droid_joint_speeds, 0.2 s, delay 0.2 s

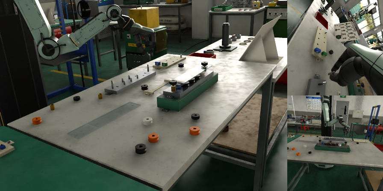R joints -49 8 112 1 -74 -27, 451 423 99, 33 -2 -94, 34 94 10, 0, tips 19 44 148, 22 65 150, 8 54 76, -14 51 68. Torso joints 655. Base. Camera 1359 -638 435, -63 69 -37, 75 65 -6

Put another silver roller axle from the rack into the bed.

[0.37, -0.28, 0.26, 0.26, -0.03, -0.31, 1.00, 0.000, 0.000, 0.000, 0.000, 0.000, 0.000, 0.000, 0.000, 0.000, 0.000, 0.000, 0.000, 0.000, 0.000, 0.000, 0.00]
